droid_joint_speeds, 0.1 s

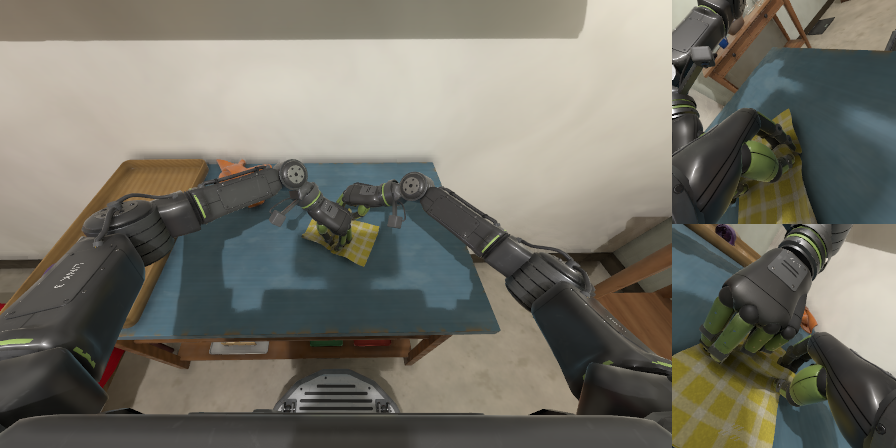R joints 50 26 -57 73 92 -47 -50, 560 -29 783, 11 30 -95, 33 89 32, 0, tips 15 41 123, 24 56 125, 6 55 125, -10 40 62, -21 40 56. L joints 69 21 -85 72 109 -64 -71, 469 3 778, -1 -4 -100, 35 94 -4, 0, tips 16 -40 123, 24 -54 125, 7 -53 125, -10 -43 56, -22 -42 51. Torso joints 369. Base. Head 0 51. Camera 99 0 1332, 62 0 -78, 0 -100 0

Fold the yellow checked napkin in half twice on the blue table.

[0.00, 0.00, 0.00, 0.00, 0.00, 0.00, 0.00, 1.00, 0.000, 0.000, 0.000, 0.000, 0.000, 0.000, 0.000, 0.000, 0.000, 0.001, 0.000, -0.023, -0.002, 0.002, -0.013, 0.00, 0.00, 0.00, 0.00, 0.00, 0.00, 0.00, 1.00, 0.000, 0.000, 0.000, 0.000, 0.000, 0.000, 0.000, 0.000, 0.000, 0.000, 0.000, 0.000, 0.000, 0.000, 0.000, 0.000, 0.000, 0.000, 0.00, 0.00, 0.00]
